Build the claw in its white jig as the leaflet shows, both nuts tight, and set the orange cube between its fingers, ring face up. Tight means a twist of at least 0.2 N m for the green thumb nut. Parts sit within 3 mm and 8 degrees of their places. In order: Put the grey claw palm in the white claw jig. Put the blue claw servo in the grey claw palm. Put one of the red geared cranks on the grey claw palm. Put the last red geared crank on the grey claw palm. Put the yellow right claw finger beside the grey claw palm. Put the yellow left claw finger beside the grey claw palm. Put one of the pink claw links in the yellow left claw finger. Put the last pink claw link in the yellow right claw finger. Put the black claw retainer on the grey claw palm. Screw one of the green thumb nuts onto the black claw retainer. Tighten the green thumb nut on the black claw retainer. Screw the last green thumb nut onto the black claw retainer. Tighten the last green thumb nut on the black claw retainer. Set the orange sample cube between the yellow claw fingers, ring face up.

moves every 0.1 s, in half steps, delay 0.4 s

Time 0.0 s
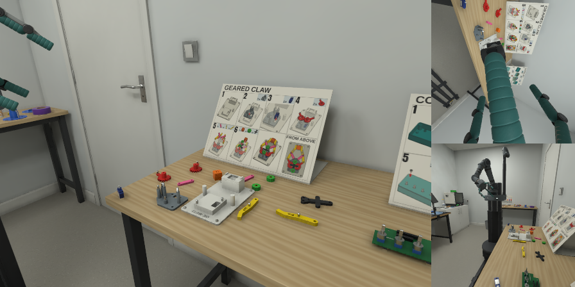C519 R417512372571559539488457589128e354422377

hold
B502500500
B507500500
B514500500
B522500500
B529500500
B535500500
B541500501
B547499501
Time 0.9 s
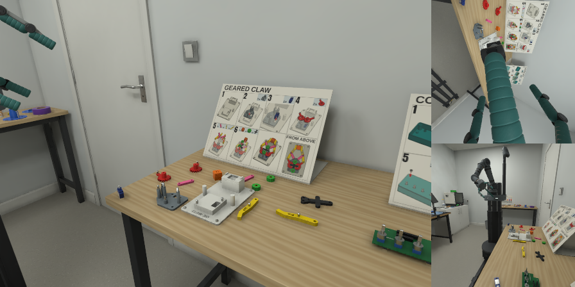C519 R422512369571559538488457589128e358422374

B552499500
B557500500
B562500501
B565500501
B568499500
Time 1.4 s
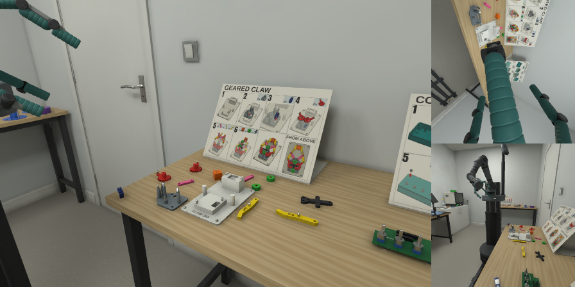C519 R440512355571559539488457589128e377422361

B571499500
B572500501
B573500501
B574499501
B573499501
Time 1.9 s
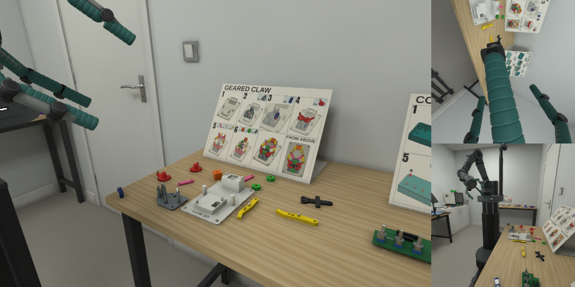C519 R469512334571559539488457589128e406422340

B572499500
B569499500
B566500501
B564500501
B559499500
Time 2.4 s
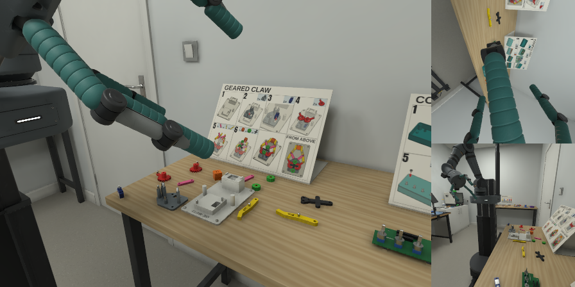C519 R501512311570559539487456589128e437422317

B555499500
B550499501
B544499501
B538500500
B532500500
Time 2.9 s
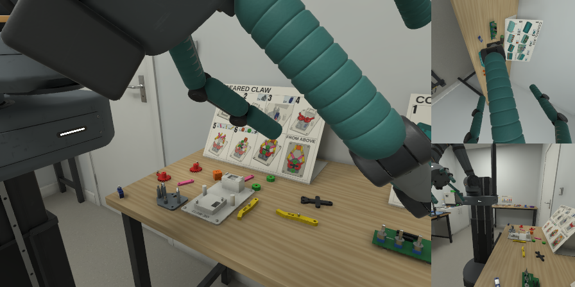C519 R528512292570559539487456589128e464422297

B525499500
B518500500
B511500500
B504500501
B501500509
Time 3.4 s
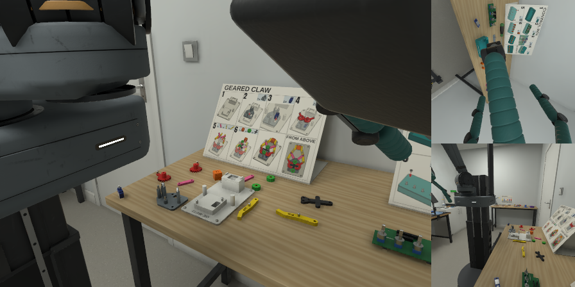C519 R544512281570560539487456589128e480422286

B500500522
B500500537
B500500550
B500500560
B500500567
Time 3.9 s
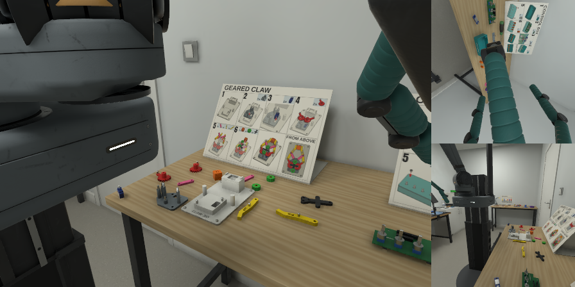C519 R547512283569559541484456589128e484422286

B500500573
B501500575
B501500572
B500500567
B499500560
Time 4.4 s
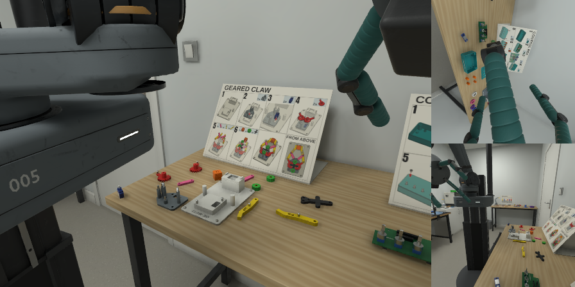C519 R553512312558559556465456583128e490422300

B500500549
B500500536
B500500521
hold
hold
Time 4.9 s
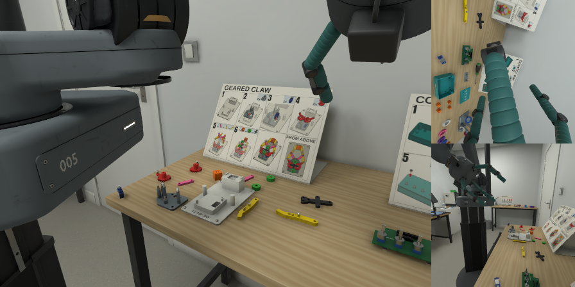C519 R552512340544560567448457573128e493422314

hold
hold
hold
hold
R500504500
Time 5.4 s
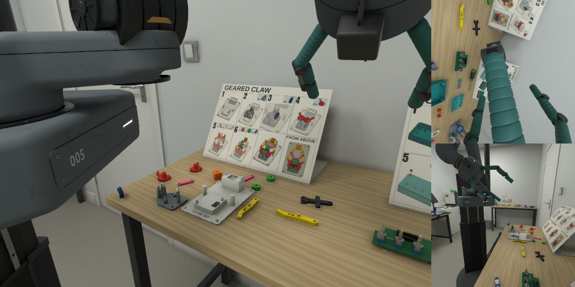C519 R551512347541559569444457570128e494422319

R500516500e500516500
R500532500e498534501
R500544500e498544501
R500552500e505548496
R500552500e507546496
R500546500e504542499
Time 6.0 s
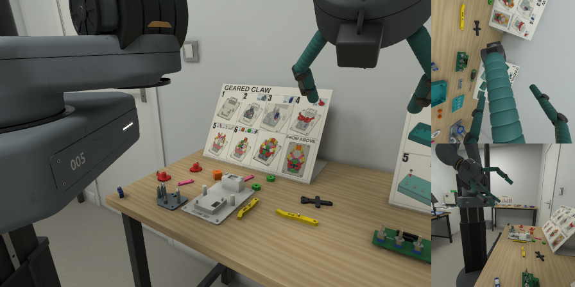C519 R551516347541559569444456570128e494425319

R500540500e500538500
R500538500e498538501
R500540500e498540501
R500542500e498542501
R500542500e498544501
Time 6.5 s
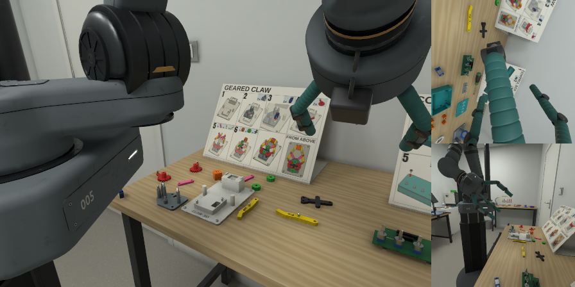C519 R551529347541559569444456570128e495437318

R500540500e497544503
R500532500e492540507
R500518500e492526507
hold
hold
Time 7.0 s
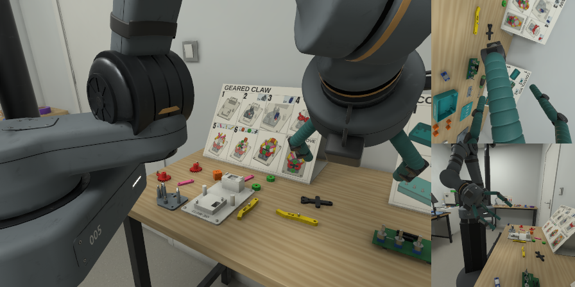C519 R551540347541559569444456570128e495448318

hold
hold
R485506511489490493489
R468510525476478484467
R449514539464462478500e457492570
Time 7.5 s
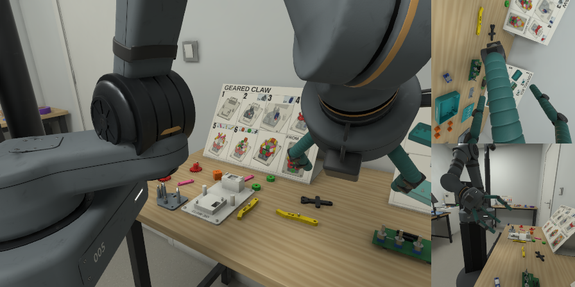C519 R551542347541559569444457570128e493452319

R436518550456452474460e446494588
R428518556453444471460e436492589
R428518552454442473460e433492580
R430520549457438478460e433494574
R428520552460434479460
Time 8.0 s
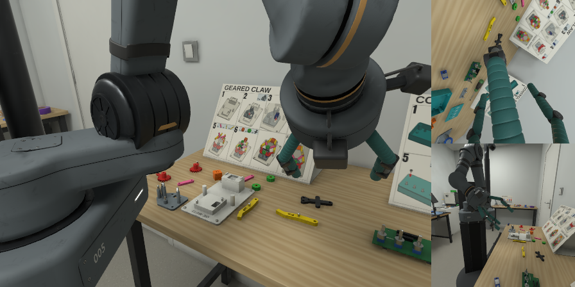C519 R541545355534569564422483560109e485450332

R429518554462434480460
R431516553466434479460
R429516554470430478465
R427518554472428477500
R427518554474428477500
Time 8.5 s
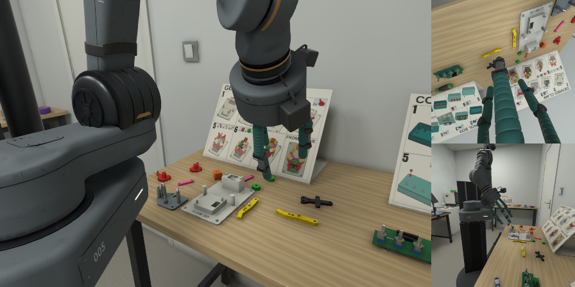C519 R522550369519585549402519506064e468448351

R428518556474428477500
R428518556476426478500e440500521
R428516556478424482500
R425516555478424484500
R430516556478424484500
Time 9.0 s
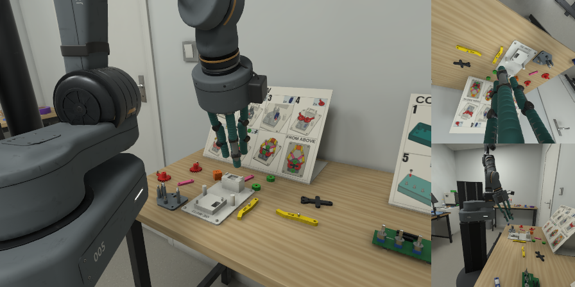C519 R503555383511593534427531439029e450447359

R428518556479424488500e482500508
R426516557481424491500e495500512
R429516554483422493500
R428516556484420495500
R425516555482422497500
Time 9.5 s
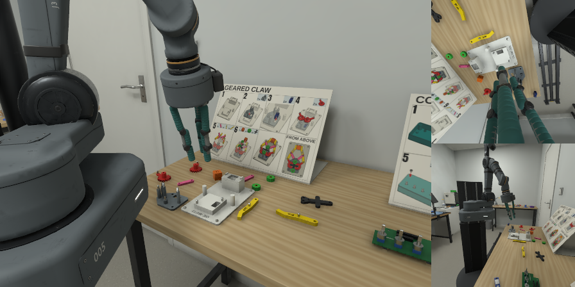C519 R483559398507598520492520402029e440447363

R427516554485424500500e511508547
R437516547488434502500e518506543
R453512536490448503500e518506536
R468506525495464504500
R480504515497478505500
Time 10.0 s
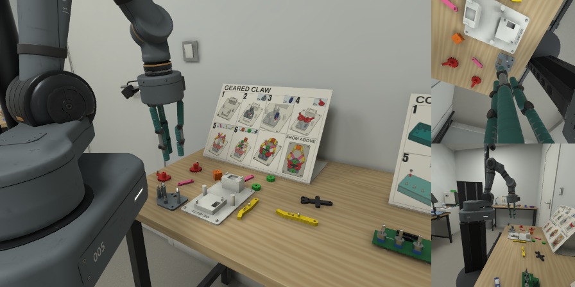C519 R463564413503600505560503420029e440449373

R490502507499490504500
hold
hold
R501514496502500499500
R504532492
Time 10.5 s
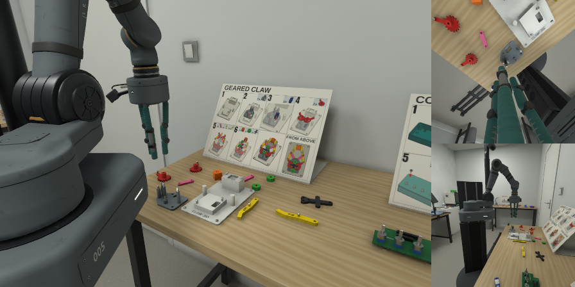C519 R455566419500600499582500443029e442450380

R507552487500498500500
R508566485
R506572486
R505570490502498499500
R503560495
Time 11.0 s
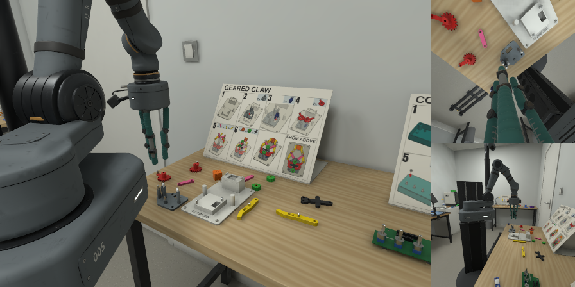C519 R456572418500600500583500444029e444452384

R501548497
R500532500
R500522500
R500512500
R500506500500500500471
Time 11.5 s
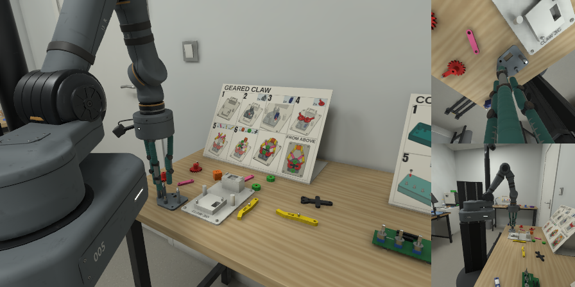C519 R457589415500600500583500445029e450459397

hold
hold
hold
hold
hold
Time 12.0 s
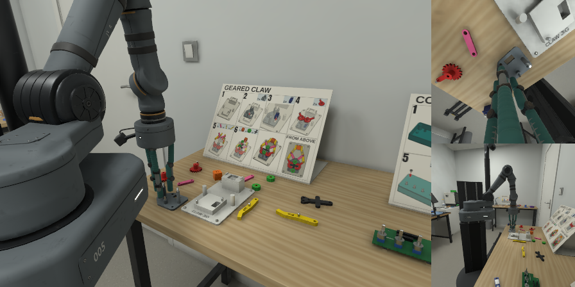C519 R457593415500600500583500445027e452462400

hold
hold
R504476499500506500500
R512452498500516500500
R537450492500544500500
R563462488500572500500
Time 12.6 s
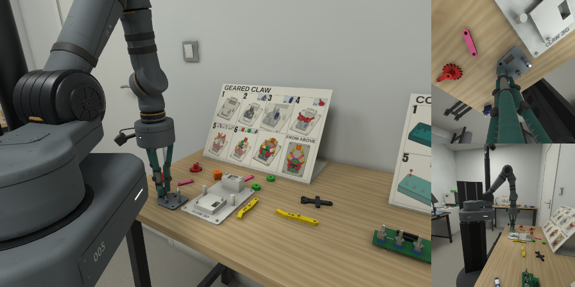C519 R457593415500600500583500445013e452462400

R575474487498584501500
R577480486498586501500
R575486487499586498500
R575492487501588497500
R574502487499586498500
